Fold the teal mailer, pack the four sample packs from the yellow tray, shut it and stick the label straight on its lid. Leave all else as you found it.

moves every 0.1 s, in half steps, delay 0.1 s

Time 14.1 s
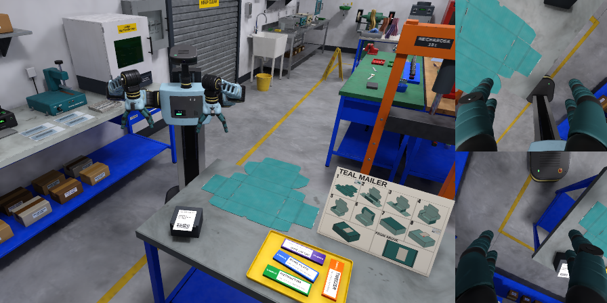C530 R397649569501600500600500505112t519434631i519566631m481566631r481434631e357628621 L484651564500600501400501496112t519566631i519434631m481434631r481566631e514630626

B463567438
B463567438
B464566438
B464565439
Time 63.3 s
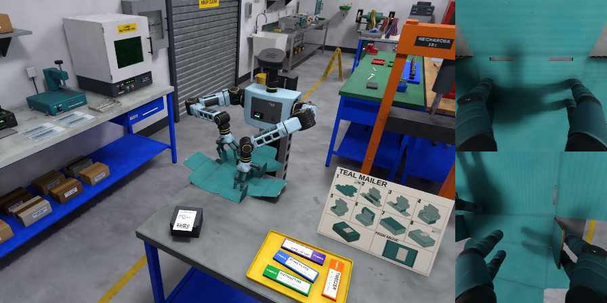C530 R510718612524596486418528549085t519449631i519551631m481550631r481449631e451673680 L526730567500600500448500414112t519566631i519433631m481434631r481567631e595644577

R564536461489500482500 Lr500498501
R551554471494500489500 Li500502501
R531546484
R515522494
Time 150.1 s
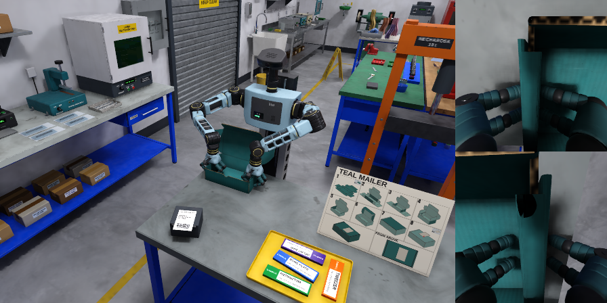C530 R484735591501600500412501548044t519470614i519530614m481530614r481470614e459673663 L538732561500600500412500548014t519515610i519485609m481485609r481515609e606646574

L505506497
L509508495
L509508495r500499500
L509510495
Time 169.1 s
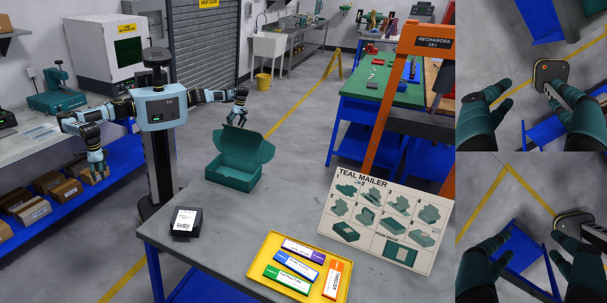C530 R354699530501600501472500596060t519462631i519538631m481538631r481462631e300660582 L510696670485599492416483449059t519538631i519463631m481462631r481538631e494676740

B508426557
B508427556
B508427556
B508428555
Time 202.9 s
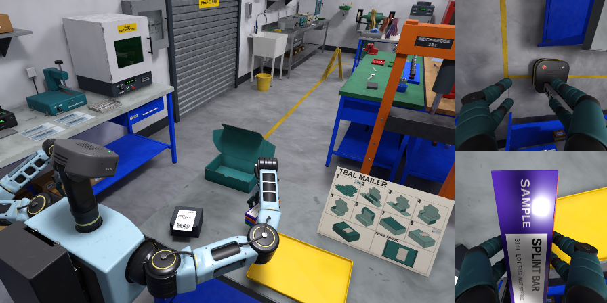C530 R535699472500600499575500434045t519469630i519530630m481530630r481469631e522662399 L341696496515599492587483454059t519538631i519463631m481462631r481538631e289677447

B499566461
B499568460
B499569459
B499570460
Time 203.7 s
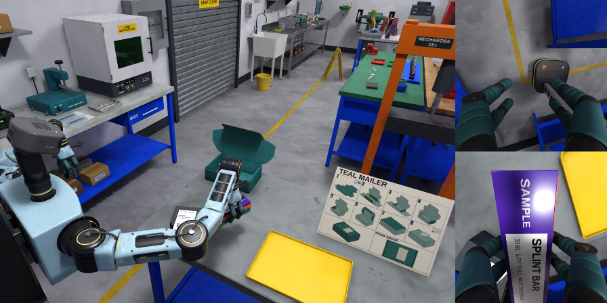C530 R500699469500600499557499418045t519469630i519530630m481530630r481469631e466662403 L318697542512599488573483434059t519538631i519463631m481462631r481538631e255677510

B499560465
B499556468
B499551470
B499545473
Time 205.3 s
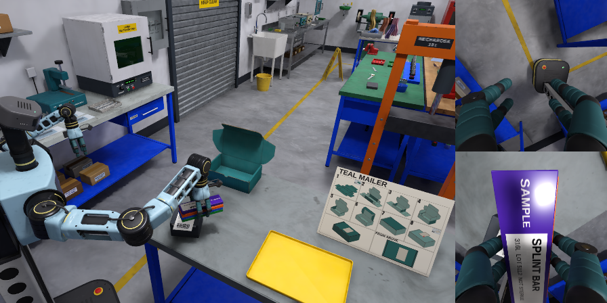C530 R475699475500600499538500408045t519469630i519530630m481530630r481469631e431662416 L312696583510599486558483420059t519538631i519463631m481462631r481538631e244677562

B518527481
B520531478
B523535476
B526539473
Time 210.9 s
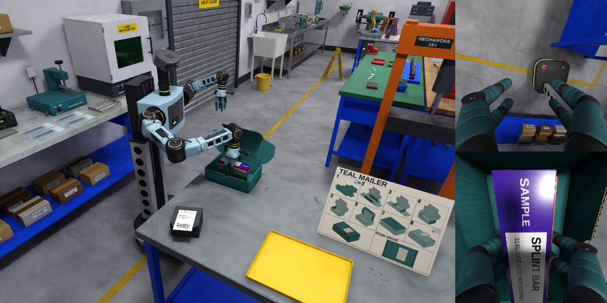C530 R510721578499600500453499412045t519469631i519530631m481530630r481469631e442673544 L493697738495599484474483405059t519538631i519463631m481462631r481538631e433677777

R498548502
R500538500
R500524500
hold
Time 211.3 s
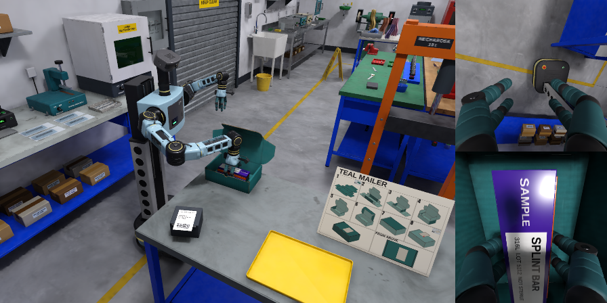C530 R510730578499600500453499412045t519469631i519530631m481530630r481469631e442676545 L493697738495599483474483405059t519538631i519463631m481462631r481538631e433677777

hold
hold
R496500497
R496502497
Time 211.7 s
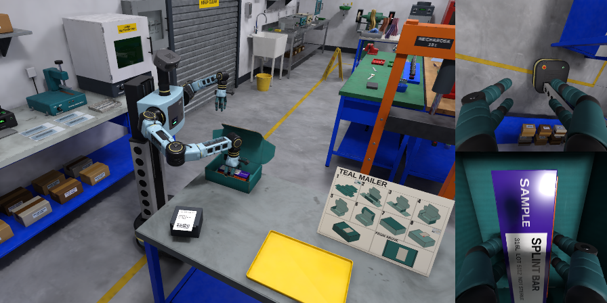C530 R511731578499600500453500412045t519469631i519530631m481530630r481469631e442676545 L493697738495599484474483405059t519538631i519463631m481462631r481538631e433677777

hold
R496500497
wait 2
R496502497t500504500i500493499m500492499r500508499 Lt500488500i500511500m500512500r500488500
Rt500501500i500501500m500501500r500501500 Lt500495500i500507499m500507499r500493499
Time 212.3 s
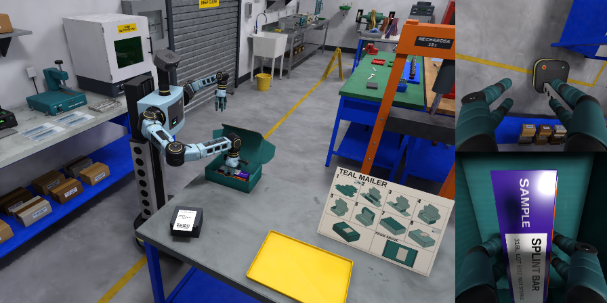C530 R510731578500600500453500412045t519469631i519530631m481530630r481469631e441676545 L493697738495599483474483405058t519537631i519463631m481462631r481538631e433677777

Rt500498500i500502500m500502500r500498500 Lt500485497i500524495m500524495r500476495
Rt500496500i500504500m500504500r500496500 Lt500495500i500505500m500505500r500495500
Rt500491500i500510500m500510500r500491500 Lt500490498i500514497m500514497r500486497
Rt500490500i500511500r500490500 Lt500501502i500495502m500495502r500504502
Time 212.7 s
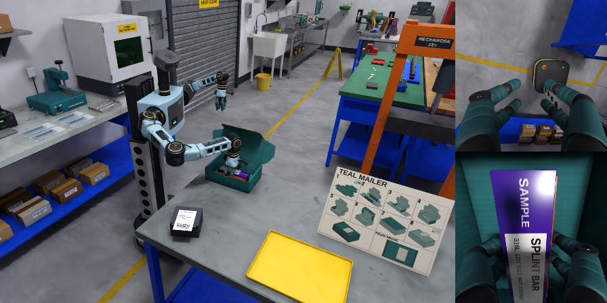C530 R510731578500600500453500412050t519466631i519532631m481533631r481466631e441676545 L493697738495599483474483405030t519524630i519478630m481478630r481522630e433677777

Rt500490500i500511500r500494500 Lt500502501r500504501
Rt500493500i500508500r500498500
hold
Ri500501500 Lm500499500
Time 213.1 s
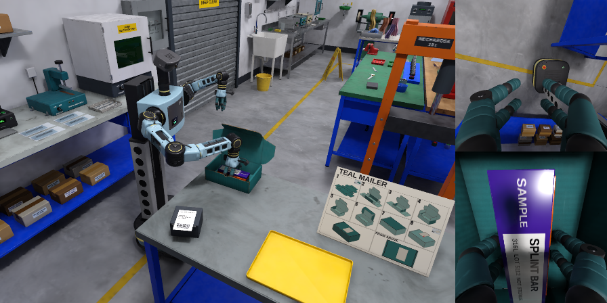C530 R510731578499600500453500412070t519456631i519543631m481541631r481459631e441677545 L493697738495599483474483405034t519525631i519475631m481475631r481524631e433677777

Rt500504500i500493500m500494500r500507500
Rt500513500i500480499m500481499r500519499
Rt500522498i500467495m500469494r500532494
Rt500521497i500470494
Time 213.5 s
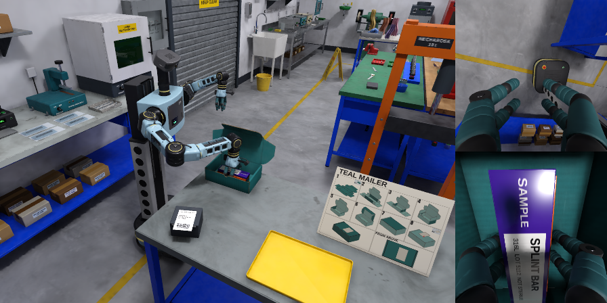C530 R510731578499600500453500412047t519466631i519530630m481530630r481468631e441677545 L493697738495599483474483405035t519526631i519474631m481474631r481525631e433677777

R498486498t500510498i500486497m500483496r500518496 L500498488499482504500e501484504
R497458495t500502500i500496500m500493499r500509499 L505498468496450512500e507458507
R497426495t500494501i500507501m500504501r500497501 L509498451495420519500e513440510
R494404497i500507500r500497500 L509496441492404527500
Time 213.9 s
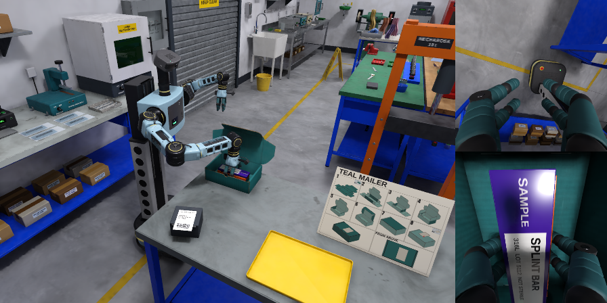C530 R510726578499600500453500412048t519466631i519530631m481530631r481467631e441675544 L494697734494598481497481402035t519526631i519474631m481474631r481526631e434672778

R493390493i500506500m500504500 L509492439489398531500
R490390486t500502500i500501500m500499500r500502500 L511488439487396534500
R483400465t500496500i500506500m500508500r500493500 L513484437484398538500
R469416437m500508500 L513478437483400544500
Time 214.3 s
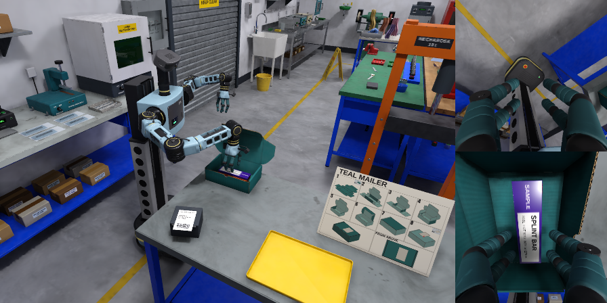C530 R509711576500600500453500412056t519463631i519535631m481533631r481466631e441670543 L496696725490595472548480415035t519526631i519474631m481474631r481526631e437668778

R448440426504518501500 L513472437483404548500
R425466434508550499500 L513464439482406552500
R411484448516578500500 L511466451485422544500e527496496
R403494457524592502500 L506476471490450529500
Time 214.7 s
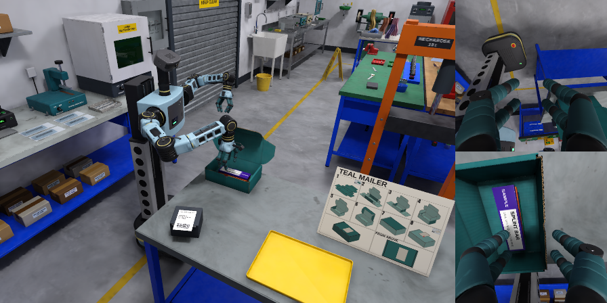C530 R501701566501600503440503420065t519459631i519540631m481540631r481459631e434666538 L498691715485588456589493455035t519526631i519474631m481474631r481526631e443665778

R401492461532596505500
R403486461538598506500
R403476461543596510500
R405470459549594513500
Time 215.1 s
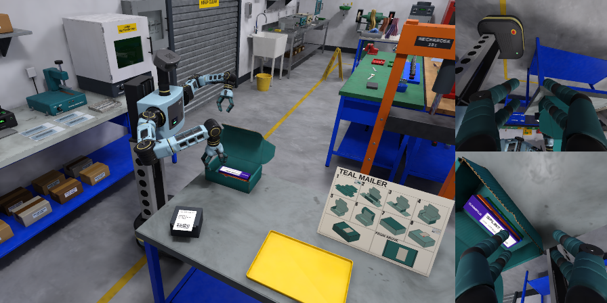C530 R484699559506597521405512470066t519459631i519541631m481541631r481459631e408665529 L499689713484585450595500470035t519526631i519474631m481474631r481526631e445665778

R405462461552590516500
R406452464558586521500
R424454470550570518500
R452468483532544513500
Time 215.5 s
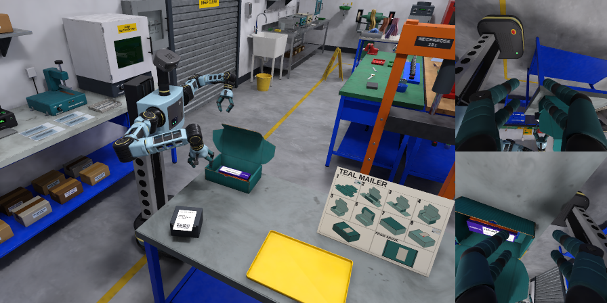C530 R471693554513590542402506516066t519459631i519541631m481541631r481459631e391662529 L499689713484585450595500470035t519526631i519474631m481474631r481526631e445665778

hold
R492496499
hold
hold
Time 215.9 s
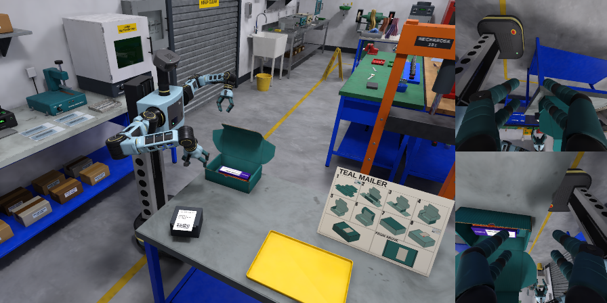C530 R467690552515586549405500530066t519459631i519541631m481541631r481459631e384660530 L499689713484585450595500470035t519526631i519474631m481474631r481526631e445665778

hold
B501502497
B502506491
B503512485
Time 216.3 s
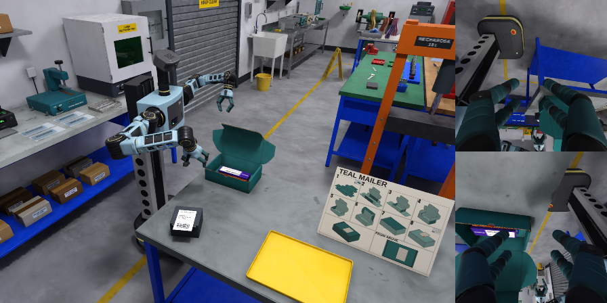C530 R466690552515586549405500530066t519459631i519541631m481541631r481459631e383660531 L499689712484585450595500469035t519526631i519474631m481474631r481526631e445665778

B504516479
B506521473
B507525466
R500498502 B509529460
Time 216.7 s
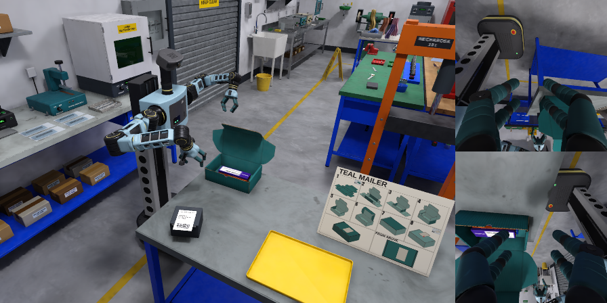C530 R463690554519586548407500537066t519459631i519541631m481541631r481459631e379660538 L507689712481585452593500463035t519526631i519474631m481474631r481526631e456665781

B510533455
B511537450
B513541445
B514544440
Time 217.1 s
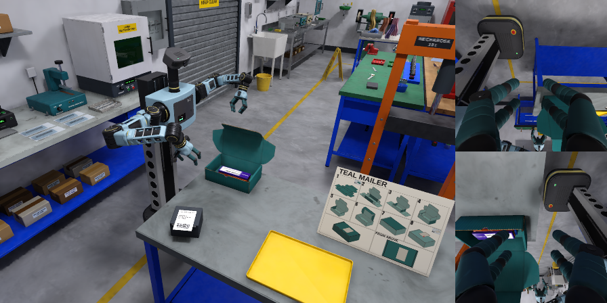C530 R457690559525586545413500550066t519459631i519541631m481541631r481459631e372660553 L523689709474585455587500450035t519526631i519474631m481474631r481526631e480665784

B515547436
B516550431
B518553428
B519556425
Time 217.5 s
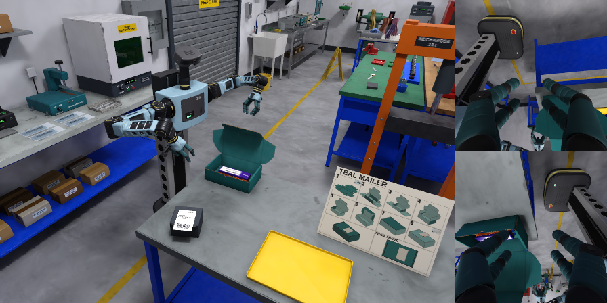C530 R448690569535586538427500568066t519459631i519541631m481541631r481459631e364660585 L546689700465585462573500432035t519526631i519474631m481474631r481526631e526665782

B519558422
B520559419
B520560417
B521561416
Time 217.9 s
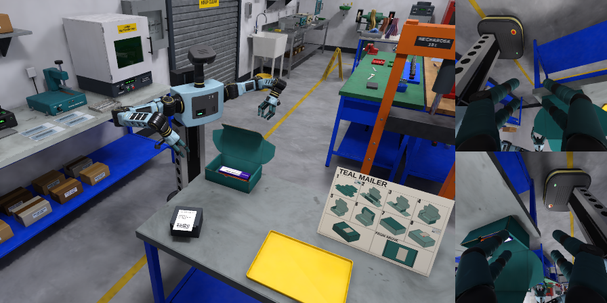C530 R443690579542586530442500582066t519459631i519541631m481541631r481459631e363660608 L566689687457585470557500418035t519526631i519474631m481474631r481526631e557665774

B521562415
B522563414
B522563414
B522562414
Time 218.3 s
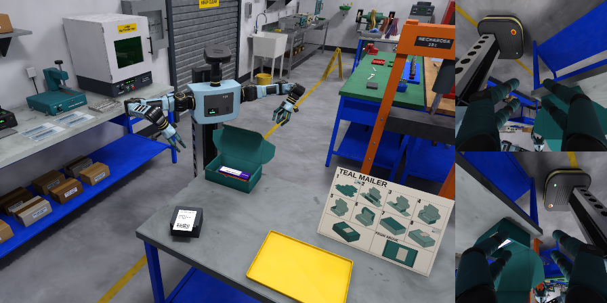C530 R439690595549586517468500595066t519459631i519541631m481541631r481459631e373660649 L588689663451585483531500405035t519526631i519474631m481474631r481526631e609665745

L498500500 B521562415
B521561416
B520560418
B519558421
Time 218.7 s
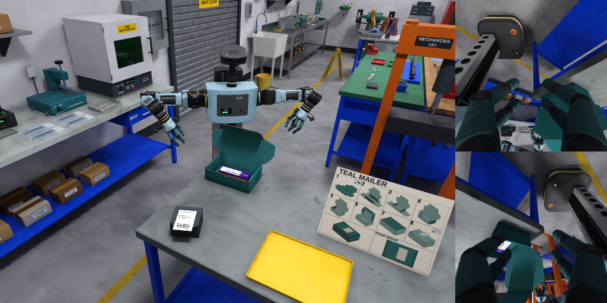C530 R439690609551586504493500600066t519459631i519541631m481541631r481459631e388660678 L601689638448585496507500400035t519526631i519474631m481474631r481526631e641665711

B519556424
B518554426
B517551430
B516548434
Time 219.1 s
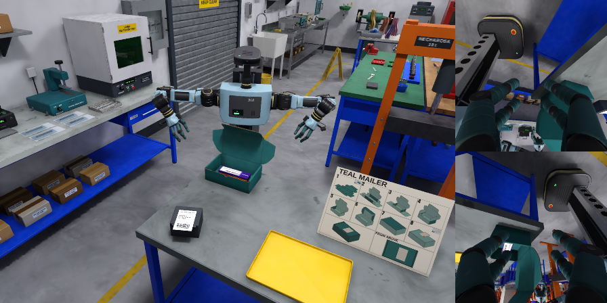C530 R442690621551586493515500599066t519459631i519541631m481541631r481459631e408660700 L606689613448585508484500401035t519526631i519474631m481474631r481526631e662665676

B515545438
B513542442
B512539447
B511535453
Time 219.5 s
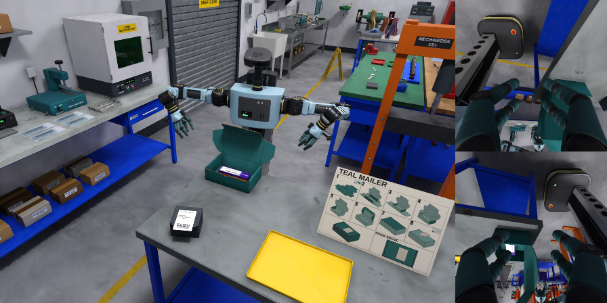C530 R446690628549586485530500595066t519459631i519541631m481541631r481459631e422660710 L606689595450585516469500405035t519526631i519474631m481474631r481526631e671665652

B509531459
B507527464
B506523470
B505518476
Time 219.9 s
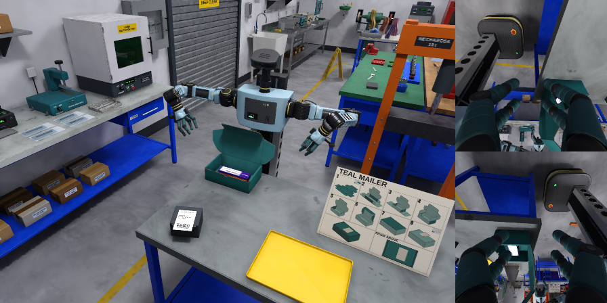C530 R450690634547586478543500590066t519459631i519541631m481541631r481459631e440659720 L605689581453585522457500410035t519526631i519474631m481474631r481526631e677665626

B504513482
B503508488
B501504494
hold
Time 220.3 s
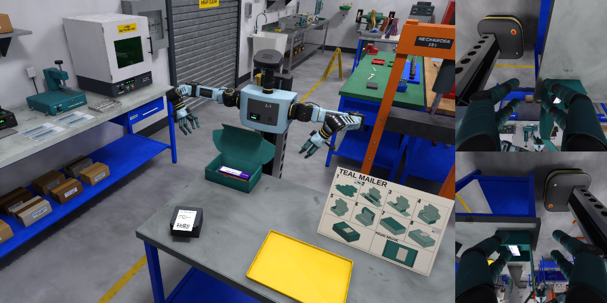C530 R451690636546586477546500589066t519459631i519541631m481541631r481459631e444660722 L604689576454585524454500411035t519526631i519474631m481474631r481526631e677665619

hold
hold
hold
R550502479t500503500i500496500m500496500r500504500 L447504492500496500500
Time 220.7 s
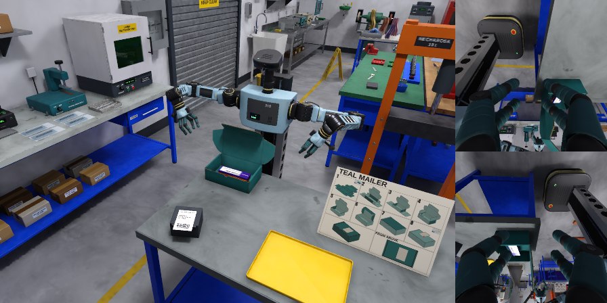C530 R451690637546586477546500589066t519459631i519541631m481541631r481459631e445660722 L604689577454585524453500411035t519526631i519474631m481474631r481526631e677665618

R595504460500502500500t500511500i500488500m500488500r500512500 L391508486500494500500
R627506448t500511500i500488500m500488500r500512500 L352508488500492500500
R627504446t500512500i500489500m500489500r500511500 L343506495500492500500
R619502449498502498500t500508498i500487498m500487498r500513498 L357500513
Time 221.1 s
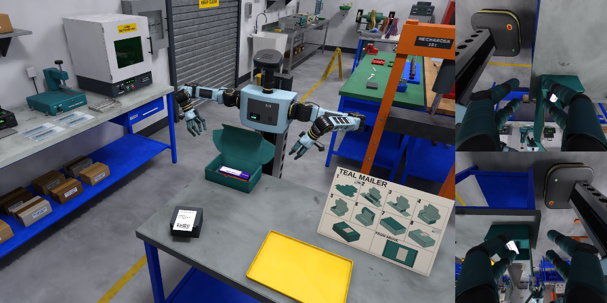C530 R466691630545586477547499588046t519469631i519531631m481531631r481469631e443661719 L587690574454586523456501410035t519526631i519474631m481474631r481526631e673662608

R608498453t500504500i500496500m500496500r500504500 L375498528
R593498457t500512497i500484496m500483496r500517496 L393498539
R581496460t500500501i500502501m500502501r500498501 L409498541499498504500
R553498472i500504501 L439498529e466486469
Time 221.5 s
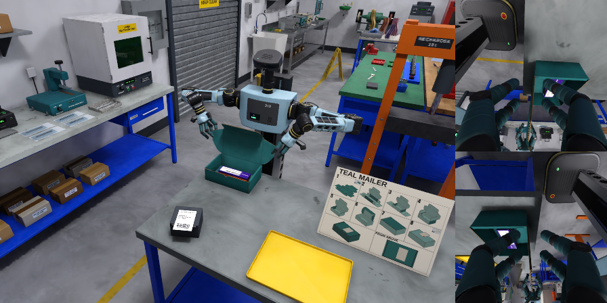C530 R483691622545586476547499588024t519479630i519519629m481519630r481481630e440664709 L567690578454586522457501409035t519526631i519474631m481474631r481526631e663658594

R529498484 L467498517
hold
Rt500499500m500502500r500498500
hold
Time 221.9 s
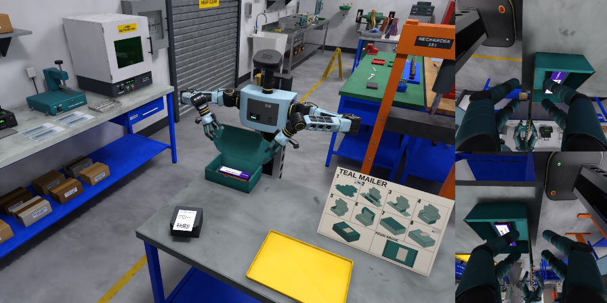C530 R488691619546586476547500588035t519474631i519526631m481525631r481474631e439665702 L561690581453585522458500409035t519526631i519474631m481474631r481526631e658656590

hold
hold
R502500500500502500500t500506500i500495500m500495500r500505500 L500498500500504500500t500495500i500506500m500505500r500496500
R502498498 L500498498500510500500
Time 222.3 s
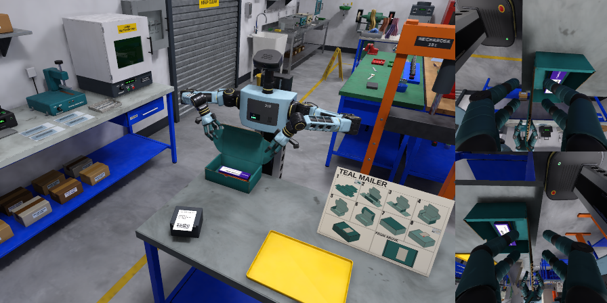C530 R488691619546585476547500588035t519474631i519526631m481526631r481474631e439665702 L560690580453585522458500409035t519526631i519474631m481474631r481526631e658656590

Rt500506500i500495500m500495500r500505500 Lt500495500i500506500m500505500r500496500
Rt500506500i500495500m500495500r500505500 Lt500495500i500506500m500505500r500496500
Rt500506500i500495500m500495500r500505500 L502500500t500495500i500506500m500505500r500496500
R502500502500498500500t500506500i500495500m500495500r500505500 L502500500498502500500t500495500i500506500m500505500r500496501
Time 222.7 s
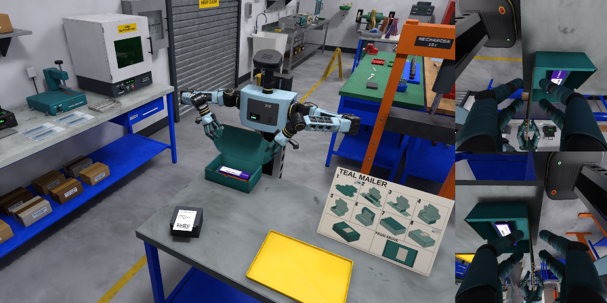C530 R488690619546585475548499588019t519483631i519519631m481519631r481481631e439665702 L560690580454585524454500411019t519518631i519482631m481481631r481520631e657656589

R500500500500486500500t500506500i500495500m500495500r500505500 L500500500498514500500t500495500i500506500m500505500r500496501
R497500495500470500500t500506500i500495500m500495500r500505500 L499498496500530500500t500495500i500506500m500505500r500495500
R494500487500448500500t500506500i500495500m500495500r500505500e496508447 L493498491500552500500t500495500i500506500m500505500r500494500
R491500480500430500500t500506500i500495500m500495500r500505500 L488498484500570500500t500495500i500506500m500505500r500494500
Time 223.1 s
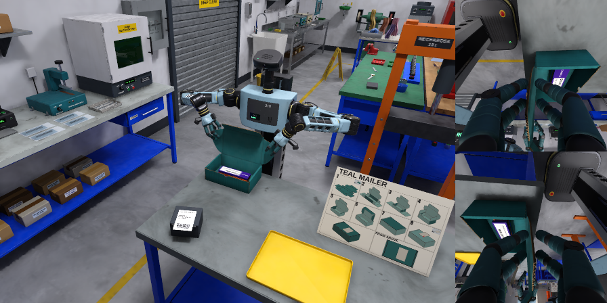C530 R488690618549585482535499594006t519491631i519513631m481513631r481487631e439666698 L560690579458586530442500419007t519512631i519489632m481487631r481515631e654656586

R492498473500418500500t500505500i500495500m500495500r500505500 L481500479500582500500t500495500i500504500m500505500r500495500e419490449
R497498469500410500500i500499500m500495500r500505500 L475498476500590500500t500495500i500500499m500505500r500494500
R501498466498408500500m500495500r500500499 L471500479500592502500t500495500m500505500r500499499
R505500464498408500500i500497499r500502499 L468500483500592502500t500498500i500504498m500503500r500497499
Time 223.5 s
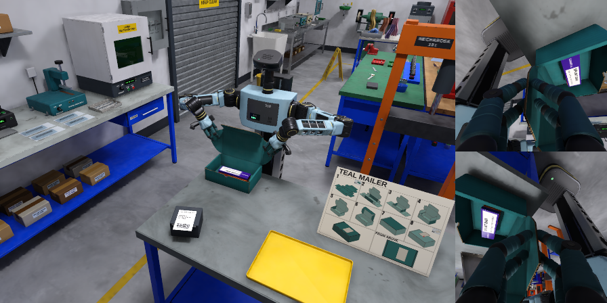C530 R486690614552585504493499600003t519495631i519514632m481508631r481489632e440667685 L557690576474585545414500450003t519507631i519487633m481492631r481512632e644655580

R512500463498410502500t500512493i500477489m500483491r500520490e535480386 L466500487500590502500t500493496i500519492m500511494r500486493
R516500464500410502500t500523485i500461475m500469477r500536477e538454396 L465500491500588500500t500484490i500535481m500525484r500470483
R519500466500412502500t500528478i500454462m500461464r500544463 L462500496498588500500t500476482i500545466m500536470r500458468
R523500469498412502500t500526480i500455463m500462465r500542464e550434412 L463498503498590502500t500474480i500545462m500537467r500457464e385472495
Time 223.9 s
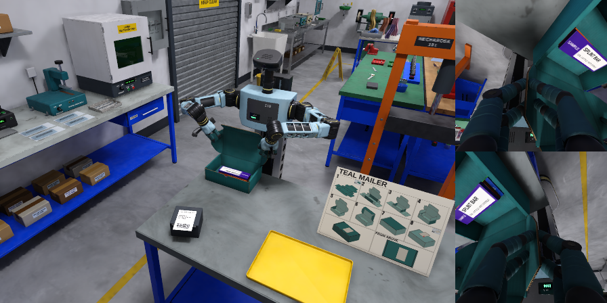C530 R488690608541585532439499580000t519500629i519512631m481504630r481491631e447663663 L551690573503585552400500505000t519503629i519490632m481497629r481510631e621653573

R526500472498412500500e555428419 L462500509498590502500t500475481r500457464e388456505
R528500474498412500500t499525481i500456464r500541465e561420428 L464500513500590502500e394442517
R531500480498416500500e564426437 L467500517500586500500e401440526
R531500484498420502500e563436447 L471500520498580500500t499476482e412442531
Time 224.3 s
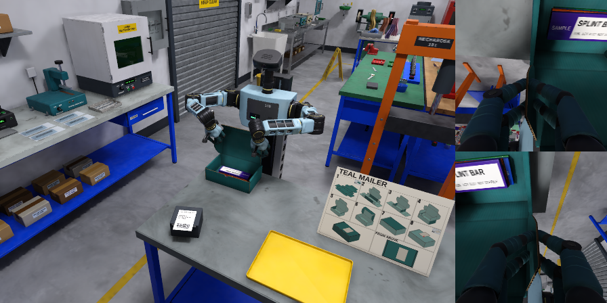C530 R491690604524585547411500546000t519500629i519512631m481504630r481492630e453654653 L545690574525585546412500548000t519502629i519490631m481497629r481509631e607648573

R528500490498432502500e555450460 L477498519498568502500e431450530
R525500494498446500500e543464470 L483500516498554502500e447462527
R517500496500466500500 L490500511500534502500e467476517
hold
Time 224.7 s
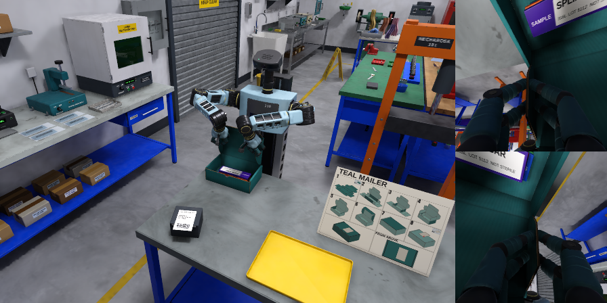C530 R495690603504585552400499510000t519500629i519512631m481504630r481492630e463645646 L541690576540585533436500577000t519502629i519490631m481497629r481509631e595639578

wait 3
Rt500519487i500463475m500469475r500533476 Lt500481488i500537474m500530477r500466476
Rt500507496i500486494m500488493r500513494 Lt500493497i500514494m500511494r500487494
Rt500499500i500501500m500501500r500499500 Lt500501500i500499500m500499500r500501500
Rt500497500i500503500m500503500r500497500 Lt500503500i500497500m500497500r500503500
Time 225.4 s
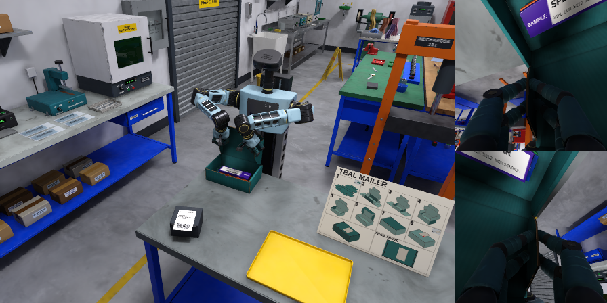C530 R495690602502585552400499505000t519499629i519513631m481506630r481491631e464643644 L540690577541585531440500580000t519504629i519489632m481495630r481510631e593637579

Rt500495500i500505500m500504500r500495500 L502500502500502500500t500505500i500495500m500495500r500505500
Rt500478501i500516499m500517500r500482500 Lt500520501i500485499m500481501r500517500
R502500502t500476501i500521498m500524499r500481500 Lt500522502i500480498m500475500r500518500
Rt500481502i500520498m500519500r500487501 Li500482497m500482501r500512500
